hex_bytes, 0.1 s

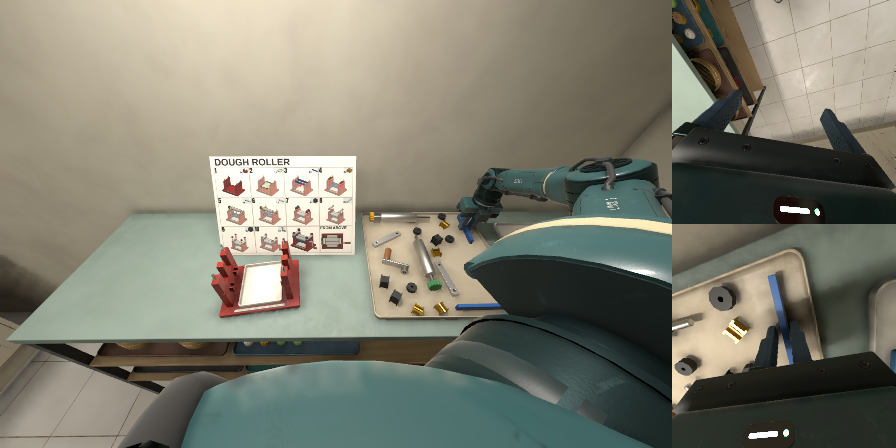R 451 541 562, 1 99 14, 100 0 -6, 18. L -486 311 -89, 0 100 0, -48 0 -88, 110. Base. Head -31 43. Camera 564, 0 69 73, 100 0 0

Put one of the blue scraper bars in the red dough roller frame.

800800800800800800FFA800800800800800800000800800800800800
